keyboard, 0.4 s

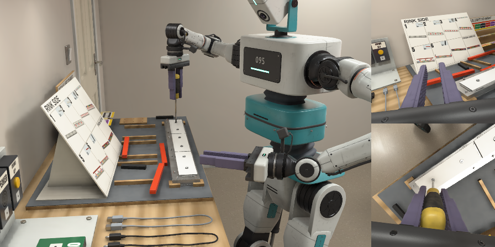R -44 377 1690, 0 100 0, -62 0 -79, 29. L 50 401 1045, -94 0 34, 34 0 94, 24. Base. Camera 531, 0 28 96, 100 1 0

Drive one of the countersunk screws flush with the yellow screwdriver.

R> a1 f5 s1 e31 x10
